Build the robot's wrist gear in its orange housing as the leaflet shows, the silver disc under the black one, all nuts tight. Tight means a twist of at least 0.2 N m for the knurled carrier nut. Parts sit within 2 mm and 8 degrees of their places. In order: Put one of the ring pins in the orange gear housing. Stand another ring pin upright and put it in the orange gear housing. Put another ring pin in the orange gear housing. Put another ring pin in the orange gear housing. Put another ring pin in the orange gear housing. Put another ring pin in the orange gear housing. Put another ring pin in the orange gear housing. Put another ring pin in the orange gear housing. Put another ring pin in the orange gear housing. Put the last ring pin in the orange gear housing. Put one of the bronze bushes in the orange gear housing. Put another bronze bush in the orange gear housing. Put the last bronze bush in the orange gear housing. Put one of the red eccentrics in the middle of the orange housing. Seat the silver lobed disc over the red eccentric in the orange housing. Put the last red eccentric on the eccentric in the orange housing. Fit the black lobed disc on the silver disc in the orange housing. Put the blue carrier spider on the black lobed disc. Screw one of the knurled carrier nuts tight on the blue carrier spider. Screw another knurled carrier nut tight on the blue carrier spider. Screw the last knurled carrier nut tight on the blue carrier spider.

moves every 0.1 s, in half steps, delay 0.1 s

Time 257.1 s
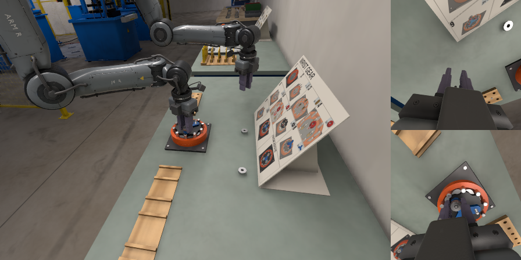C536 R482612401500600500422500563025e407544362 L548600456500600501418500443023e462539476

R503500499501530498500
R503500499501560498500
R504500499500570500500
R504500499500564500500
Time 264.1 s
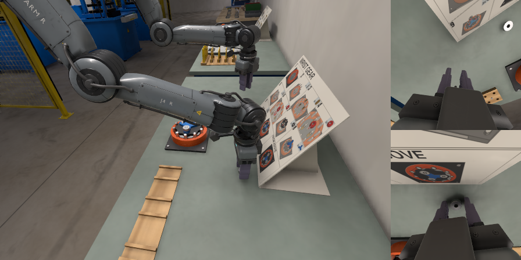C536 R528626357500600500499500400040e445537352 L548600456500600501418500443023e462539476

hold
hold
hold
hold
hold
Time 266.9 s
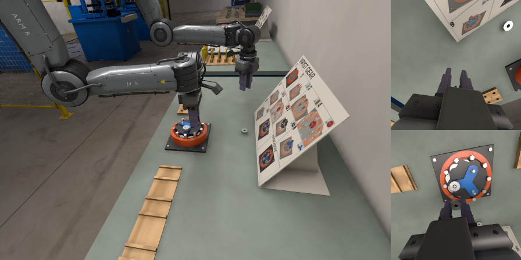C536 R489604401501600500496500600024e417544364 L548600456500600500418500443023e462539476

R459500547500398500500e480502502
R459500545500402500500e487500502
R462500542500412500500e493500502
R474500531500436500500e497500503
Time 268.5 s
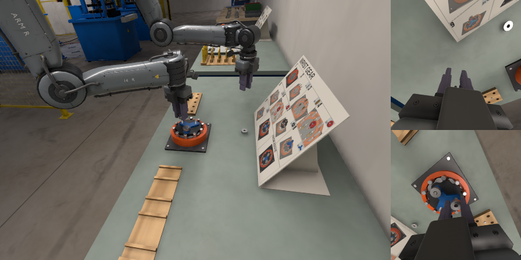C536 R477606414501600500418501557024e416544361 L548600456500600501418500443023e462539476

R502514501
R502514501
R500514500
R501510498
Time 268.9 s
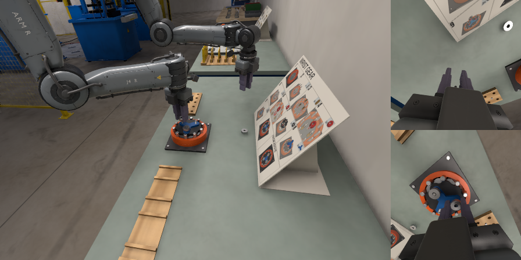C536 R477609414501600500418501557024e419544358 L548600456500600501418500443023e462539476

R500504500
hold
R500502500
hold
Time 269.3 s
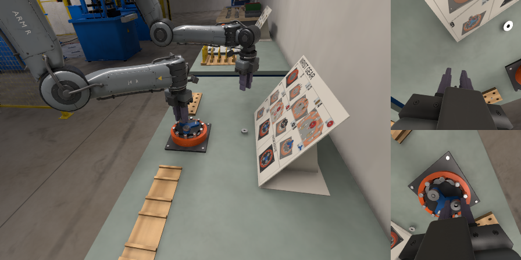C536 R477610414501600500418501557024e419544357 L548600456500600501418500443023e462539476

R500502500500508500500
R500502500500548500500
R502502501500594500500
R502502501502614501500
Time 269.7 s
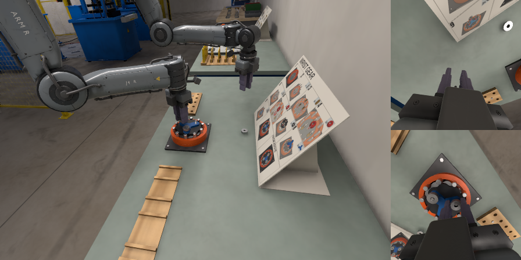C536 R477610414501600500443501582024e416544357 L548600456500600500418500443023e462539476

R500502500503616499500
R500502500500618500500
R500502500502618501500
R500502500502616501500
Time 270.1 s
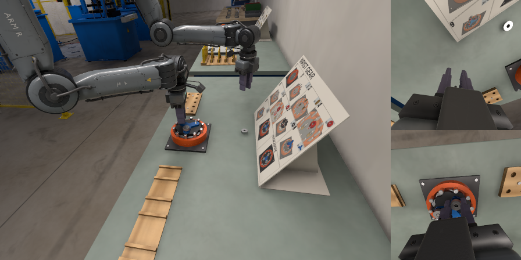C536 R477610414501600500529500596024e411544356 L548600456500600500418500443023e462539476

R500502500502616501500
R500502500502618501500
R500502500502618501500
R500502500500616500500
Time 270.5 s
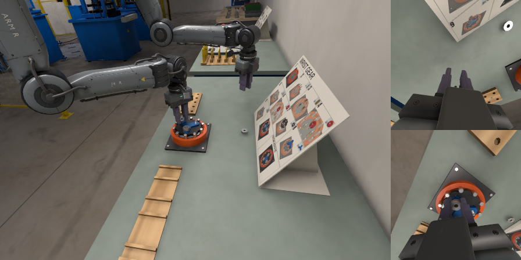C536 R477610414500600500593500538024e408544356 L548600456500600500418500443023e462539476

R500502500500616500500
R500502500503618499500
R500502500503618499500
R500502500500616500500
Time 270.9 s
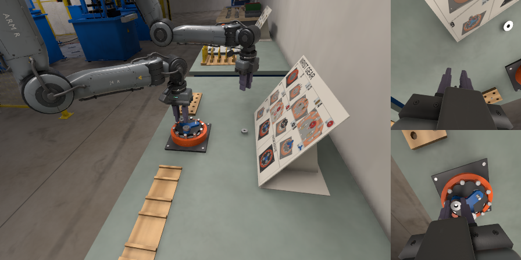C536 R477610414501600500587499451024e408544357 L548600456500600501418500443023e462539476

R500502500500616500500e507500522
R500502500502618501500
R500502500502618501500
R500502500502616501500
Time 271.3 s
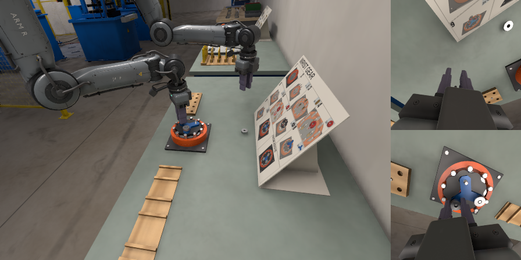C536 R477610414501600500516499401024e410544361 L548600457500600501418500443023e462539476

R500502500502616501500
R500502500503616499500
R500502500503616499500
R500502500502618501500e497498528
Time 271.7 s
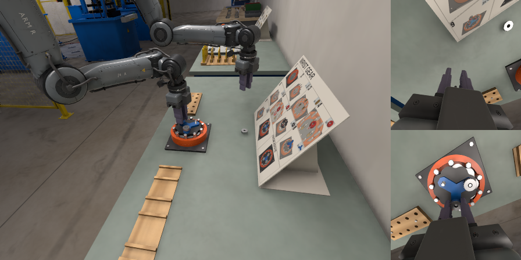C536 R477610414501600500434500425024e411543369 L548600457500600501418500443023e462539476

R500502500502618501500e495500513
R500502500503616499500e493500508
R500502500501616498500e493500502
R500502500501616498500e493498502
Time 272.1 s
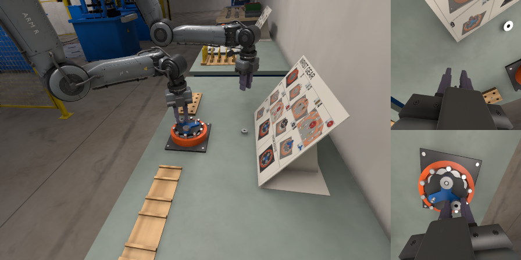C536 R477610414500600500400500505024e412543370 L548600456500600501418500443023e462539476

R500502500503616499500e492496506
R500502500503616499500e493498502
R500502500500608500510e498500499
R500502500500568500508
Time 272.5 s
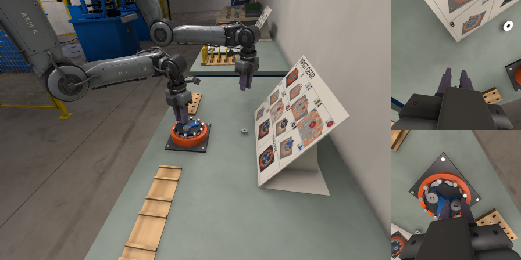C536 R477610414500600500439500579024e411543370 L548600456500600500418500443023e462539476

hold
hold
R502500501500492500500
R502500501500450500500
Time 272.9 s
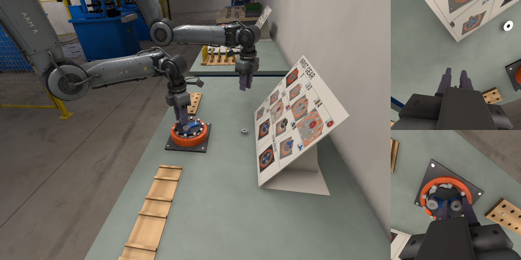C536 R477610414501600500446500584032e411543371 L548600456500600501418500443023e462539476

R500500500500406500500
R498500499500388500500
R500498500500384500500
R500498500500384500500
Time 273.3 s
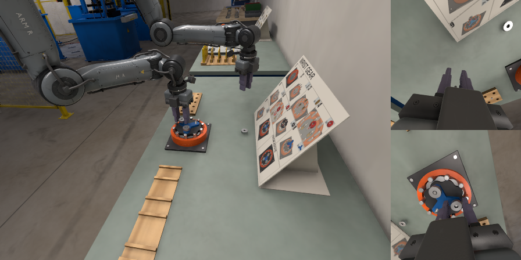C536 R477610414501600500402501519032e410544363 L548600456500600500418500443023e462539476

R500500500500386500500
R500500500500386500500
R500500500500384500500
R500500500500386500500
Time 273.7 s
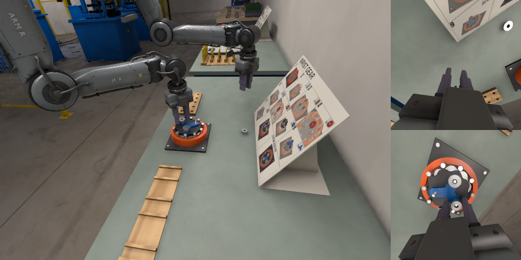C536 R477610414501600499424500435032e409544358 L548600456500600500418500443023e462539476

R500500500500386500500
R500500500499384502500
R500500500499386502500
R500500500500386500500
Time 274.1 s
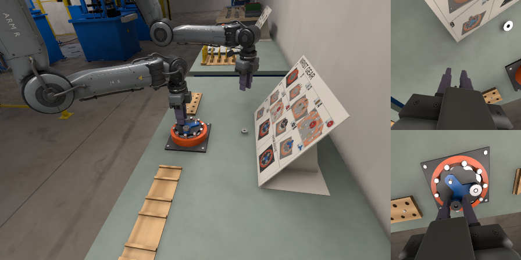C536 R477610414501600500513500401032e408544356 L548600456500600501418500443023e462539476

R498500499500386500500
R500500500500386500500
R502500501500384500500
R502500501499384502500
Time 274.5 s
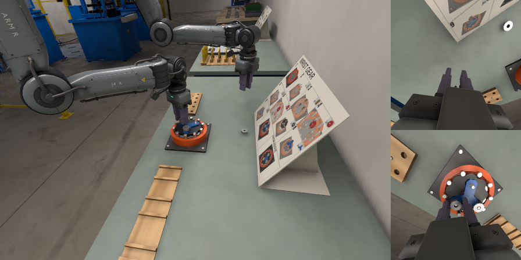C536 R477610414501600500586499449032e410544355 L548600456500600501418500443023e462539476

R500500500497386501500
R500500500500386500500e528500503
R500500500500386500500
R500500500499386502500
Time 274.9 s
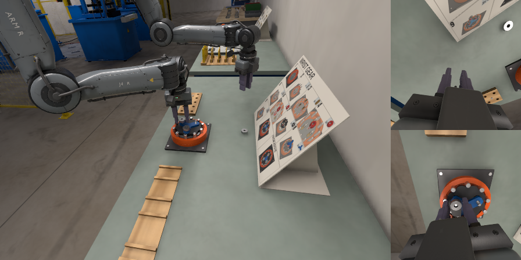C536 R477610413501600500597499524032e416544356 L548600456500600501418500443023e462539476

R499500502499384502500
R499502502500384500500
R500500500498386499500e524498498
R501500498497386501500e500500506
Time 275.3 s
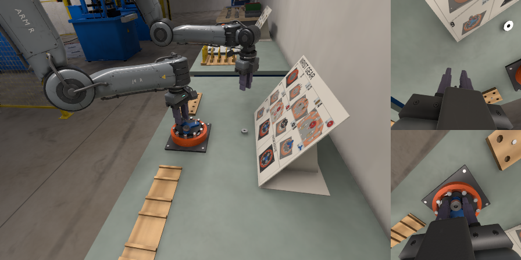C536 R478610413501600500542500591032e423543355 L548600456500600501418500443023e462539476

R497502501499386502500e498500506
R500500500500384500500e502500501
R503500499498384499500e498500499
R500500500500384500500e496500501
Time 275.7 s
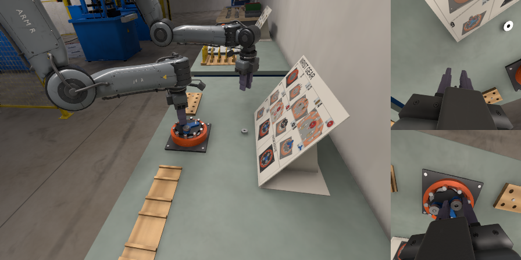C536 R478610414501600500456501590032e423543356 L548600456500600500418500443023e462539476

R497500501500392500500e502500501
R500500500500434500500
R502500501500478500500
R500500500
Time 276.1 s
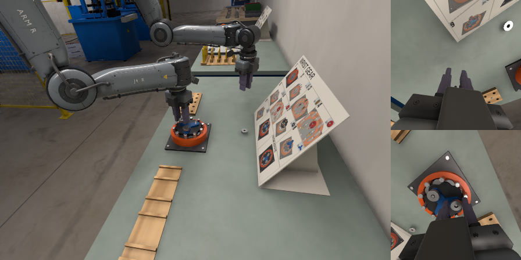C536 R478610414501600500417501556032e424543356 L548600456500600501418500443023e462539476

hold
hold
hold
R500500500500500500468
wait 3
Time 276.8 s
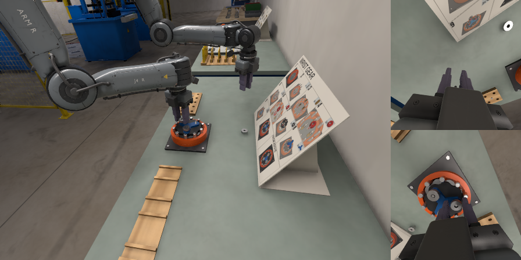C536 R477610414501600500417500556032e424543356 L548600456500600501418500443023e462539476

hold
hold
hold
hold
R500500500500528500500
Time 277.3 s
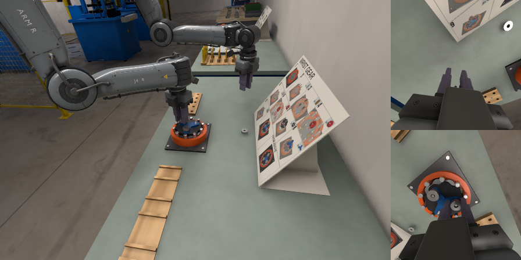C536 R477610414501600500417500556025e424543356 L548600456500600501418500443023e462539476

R500500500500574500500
R500500500500606500500
R500500500500616500500
R500500500500616500500
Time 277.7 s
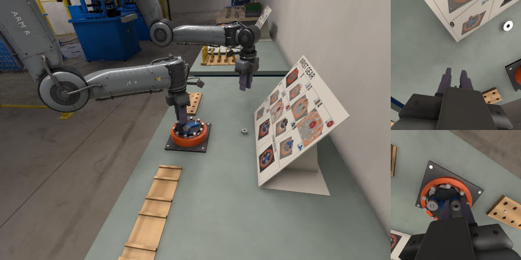C536 R477610414501600500485500599025e417544356 L548600456500600500418500443023e462539476

R500500500502616501500
R500500500502616501500
R500500500502616501500
R500500500502616501500
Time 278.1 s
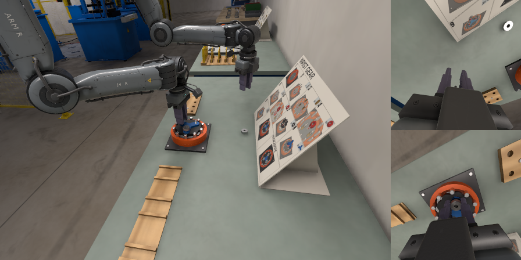C536 R477610414500600500567500574025e411544356 L548600456500600500418500443023e462539476

R500500500500618500500
R500500500501616498500
R500500500501614498500
R500500500502614501500
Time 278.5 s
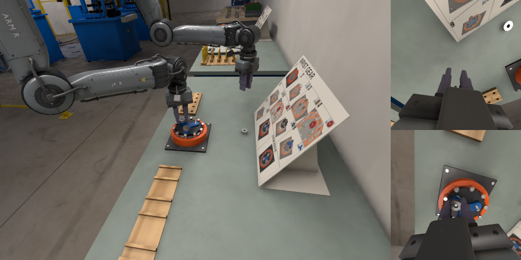C536 R477611414501600500600499494025e409544356 L548600456500600501418500443023e462539476

R500500500502616501500
R500500500500616500500
R500500500500614500500
R500500500503614499500e502498520
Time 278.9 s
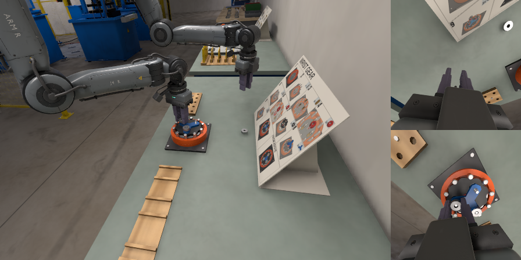C536 R477611414500600500566499425025e408544357 L548600457500600501418500443023e462539476

R500500500501616498500
R500500500502616501500
R500500500502614501500
R500500500502614501500
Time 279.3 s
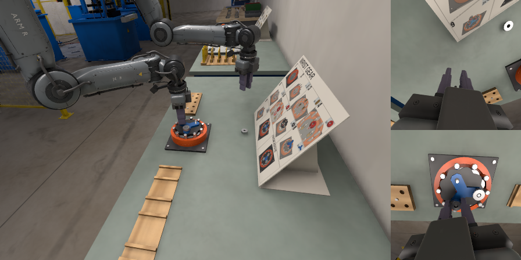C536 R477611414501600500483500401025e410544362 L548600457500600501418500443023e462539476

R500500500502616501500
R502500501500616500500
R500500500502614501500e500496542
R500500500503614499500e494496523
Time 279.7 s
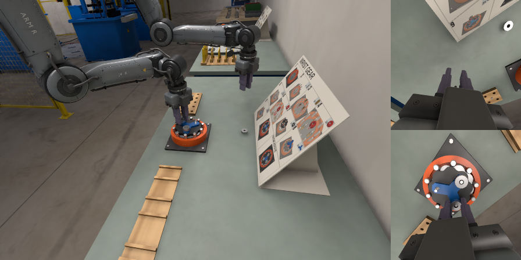C536 R477611414500600500412500452025e411543371 L548600457500600501418500443023e462539476

R500500500501614498500e496498505
R500500500500614500500e497500501
R500500500501616498500e497500501
R500500500501616498500e497500501
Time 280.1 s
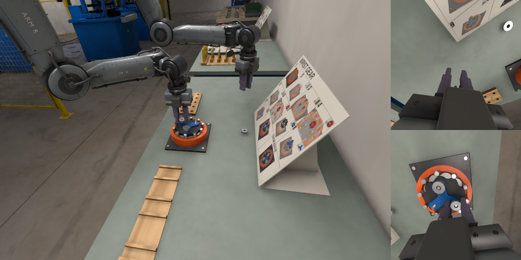C536 R477611414501600500407501538025e411543372 L548600456500600501418500443023e462539476

R500500500500616500500e499500497
R500500500500590500510e499500496
R500500500500542500507
hold
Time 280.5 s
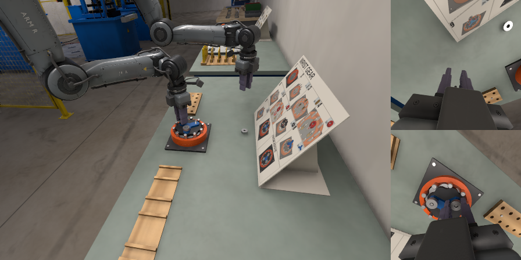C536 R477611414500600500447501585025e411543371 L548600456500600501418500443023e462539476

hold
hold
hold
R502500501500474500500
R502500501500426500500
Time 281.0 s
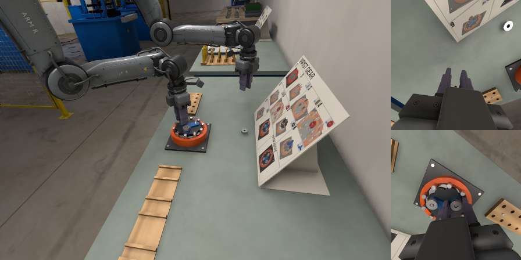C536 R477611414500600500445500584032e411543370 L548600456500600501418500443023e462539476

R501500498500394500500
R499500497500386500500
R498500499500384500500
R500500500500384500500
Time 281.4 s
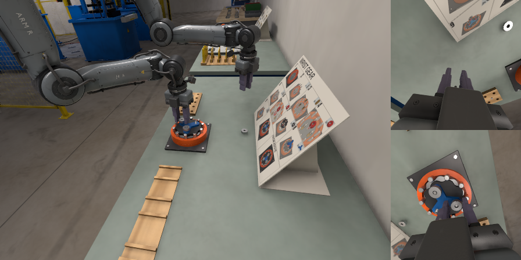C536 R477611414501600499400501508032e410544362 L548600456500600500418500443023e462539476

R500500500500386500500
R500498500500386500500
R500500500500386500500
R500500500500386500500
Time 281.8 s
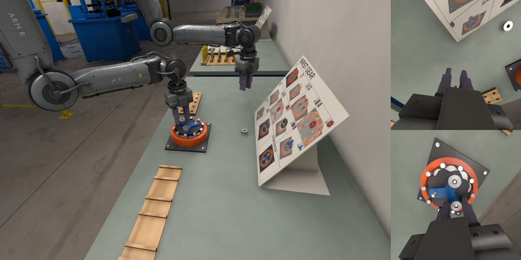C536 R477611414501600499431500427032e409544357 L548600456500600500418500443023e462539476

R500500500499386502500
R500500500499384502500
R500500500500384500500
R500500500500386500500
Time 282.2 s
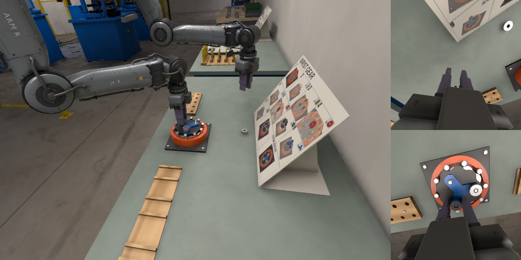C536 R477611414501600500503499400032e409544355 L548600456500600501418500443023e462539476

R500500500499386502500
R502500501499384502500
R500500500500384500500
R500500500500386500500
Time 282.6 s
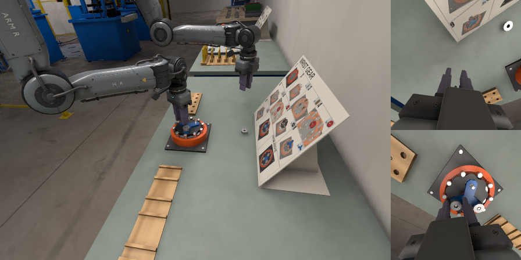C536 R477611414501600500580499439032e411544355 L548600456500600501418500443023e462539476

R500500500499386502500
R499500502499384502500
R500500500500386500500e537500502
R500500500500386500500
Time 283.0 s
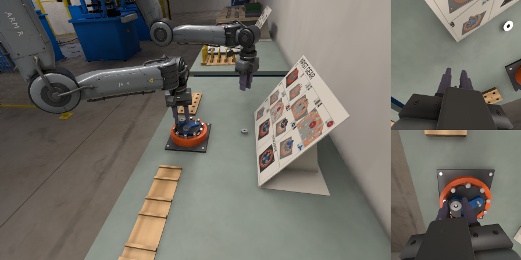C536 R477611414501600500594499534032e417544356 L548600457500600501418500443023e462539476

R502500501498386499500
R499500502497386501500e532496500
R501500498497384501500e511498504
R500500500499384502500e503500503
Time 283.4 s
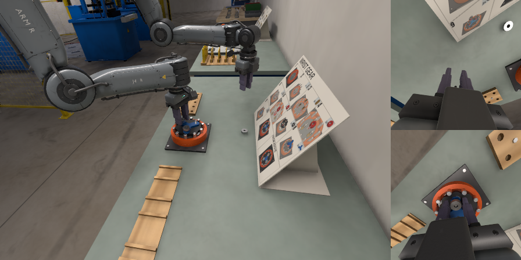C536 R477611414501600499543500590032e424543355 L548600456500600501418500443023e462539476

R498500499499386502500e500500500
R500500500500386500500e497500501
R500502500500384500500e500500500
R500500500500384500500e502500501
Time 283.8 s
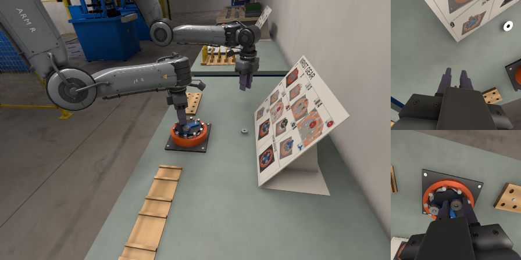C536 R477611414501600500456500590032e424543356 L548600456500600501418500443023e462539476

R500500500500412500500e500498500
R500500500500458500500
hold
hold
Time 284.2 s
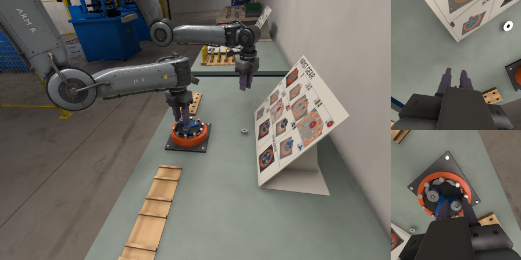C536 R477611414501600500417500556032e424543355 L548600456500600500418500443023e462539476

R500500500500500500468
hold
hold
hold
hold
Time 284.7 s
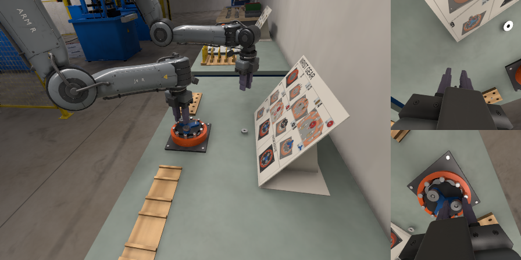C536 R477611414501600500417500556025e424543355 L548600456500600501418500443023e462539476

hold
R500500500500510500500
R500500500500550500500
R500500500500594500500
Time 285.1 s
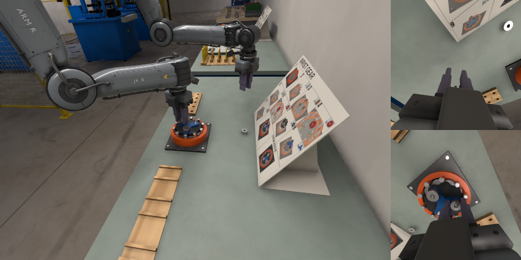C536 R477611414501600500422500563025e422543356 L548600456500600501418500443023e462539476

R500500500500612500500
R500500500500616500500
R500500500500616500500
R500500500502618501500
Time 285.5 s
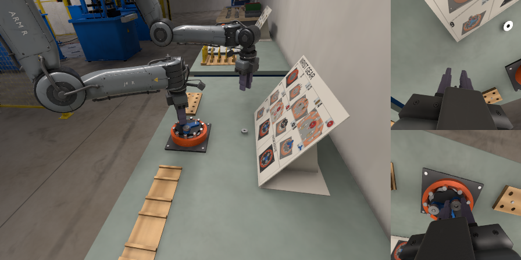C536 R477611414501600500495500600025e415544356 L548600456500600500418500443023e462539476

R500500500502618501500
R500500500502616501500
R500500500501616498500
R500500500501616498500
